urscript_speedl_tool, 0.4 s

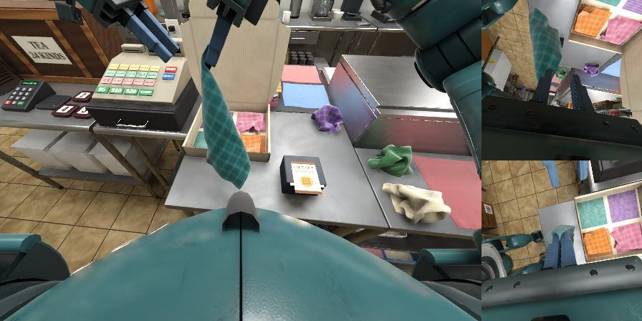R -51 114 330, -46 89 5, 10 0 99, 2. L -144 116 368, 61 79 -6, 10 0 99, 30. Base. Head 0 52. Camera 496, 0 79 62, 100 0 0

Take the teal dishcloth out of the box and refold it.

speedl(in_tool([0.000, 0.000, -0.004, -0.01, -0.11, 0.00]), a=5) # right
rq_move(255) # right
speedl(in_tool([0.020, -0.003, -0.021, 0.01, -0.09, -0.01]), a=5) # left
rq_move(185) # left
set_base([0.000, 0.000, 0.000])
set_head([0.00, 0.00])
